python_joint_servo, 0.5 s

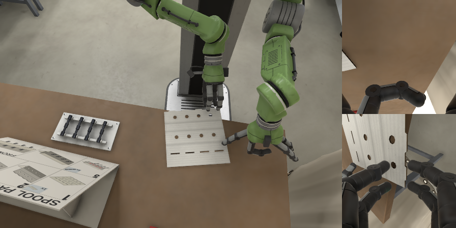R joints -59 -60 63 87 125 78 37, 345 -5 24, 63 8 -77, -76 -10 -64, 24, tips 18 -20 147, 18 20 147, -18 21 147, -18 -20 147. L joints -14 -22 63 61 136 106 64, 520 135 35, 28 12 -95, 7 99 14, 126, tips 18 99 131, 18 -103 128, -18 22 97, -18 103 128. Torso joints 741. Base. Camera 730 -121 692, -45 -4 -89, -7 100 -1
right.servo_j([-1.025, -1.053, 1.092, 1.520, 2.180, 1.357, 0.640])
right.gripper.move(0.024)
right.move_thumb(0.018, -0.020, 0.147)
right.move_index(0.018, 0.020, 0.147)
right.move_middle(-0.018, 0.021, 0.147)
right.move_ring(-0.018, -0.020, 0.147)
left.servo_j([-0.243, -0.386, 1.098, 1.064, 2.374, 1.846, 1.122])
left.gripper.move(0.126)
left.move_thumb(0.018, 0.099, 0.131)
left.move_index(0.018, -0.103, 0.128)
left.move_middle(-0.018, 0.022, 0.097)
left.move_ring(-0.018, 0.103, 0.128)
torso.move(0.741)
base.move(0.000, 0.000, 0.000)

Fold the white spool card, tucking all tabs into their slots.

right.servo_j([-0.971, -0.989, 1.053, 1.462, 2.219, 1.281, 0.632])
left.servo_j([-0.228, -0.358, 1.019, 1.049, 2.426, 1.750, 1.163])
left.move_index(0.018, -0.104, 0.128)
left.move_middle(-0.018, 0.021, 0.097)
left.move_ring(-0.018, 0.104, 0.128)
